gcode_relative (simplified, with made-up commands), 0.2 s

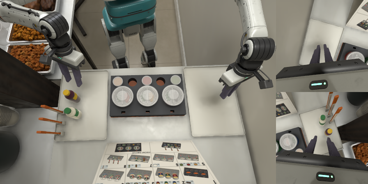R 446 -369 192, 26 -22 -94, -66 -75 -1, 44. L 694 239 168, 26 4 -97, 15 -99 0, 16. Camera 762 -165 807, -29 7 -96, 30 95 -2

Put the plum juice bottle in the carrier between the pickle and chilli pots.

T1 G91 G1 X-0.8 Y-32.4 Z3.9 A-0.1 B0.1 C-2.8 S44.3
